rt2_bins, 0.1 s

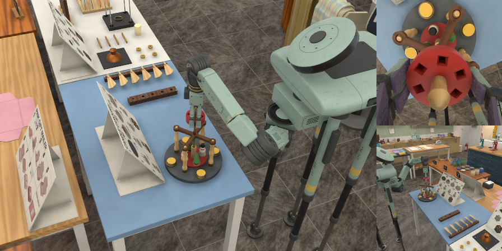R 550 -124 260, 0 0 -100, -44 -90 0, 74. Base. Camera 1081 1018 1430, -29 -66 -70, -92 38 2

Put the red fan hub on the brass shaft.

0 128 128 127 128 128 128 116 128 128 128
